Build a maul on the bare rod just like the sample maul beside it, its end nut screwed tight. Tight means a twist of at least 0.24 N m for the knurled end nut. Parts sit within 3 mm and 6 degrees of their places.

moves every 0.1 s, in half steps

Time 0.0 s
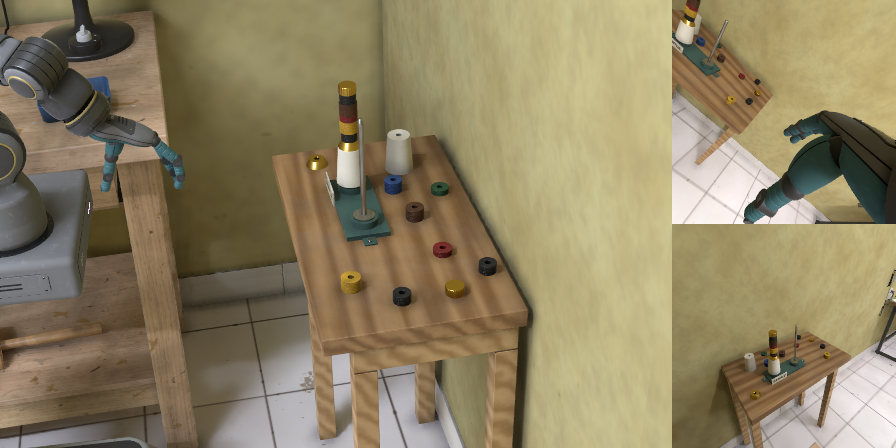C533 R425692581500600500600500510081t513490603i518589604m503589605e330647614

R502500500
B504499501
B514496503
B528492506
B541489508
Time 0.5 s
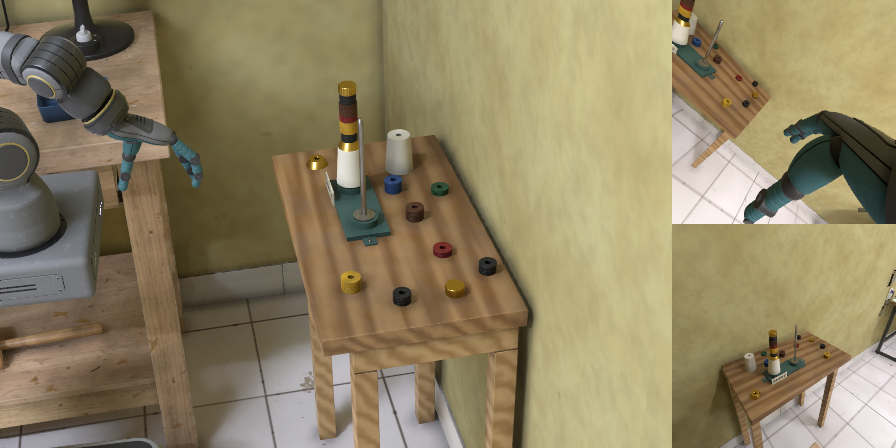C533 R431692581500600500599500511081t513490603i518589604m503589605e337647613

B551487510
B556485511
B558485511
B555486511
B549487510
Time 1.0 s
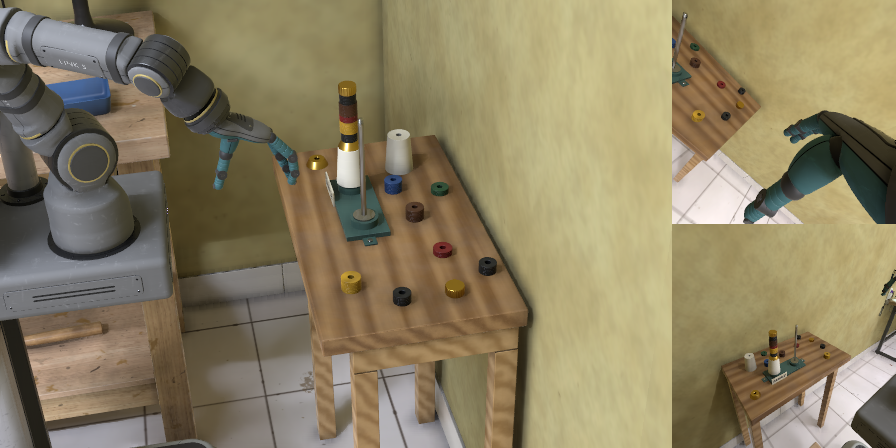C533 R467692581500600500599500515081t513490603i518589604m503589605e367647608

B540489508
B527493505
B513497503
hold
hold
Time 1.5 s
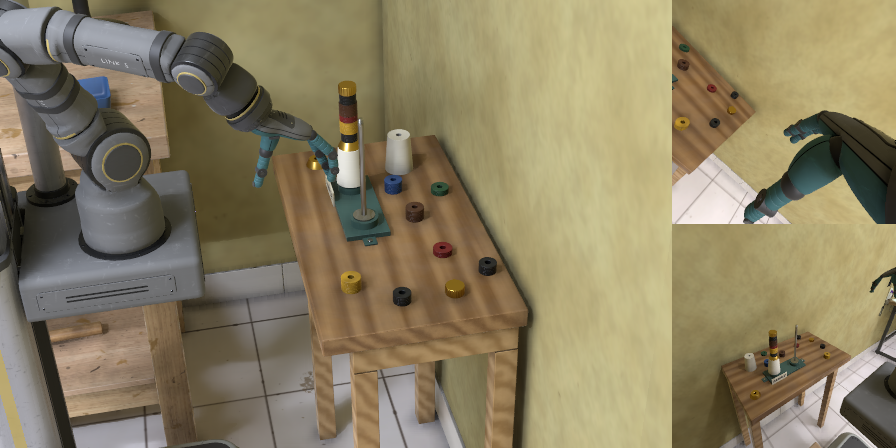C533 R477692581500600500599500516081t513490603i518589604m503589605e380647607

hold
hold
hold
Re507490516
Re518480537
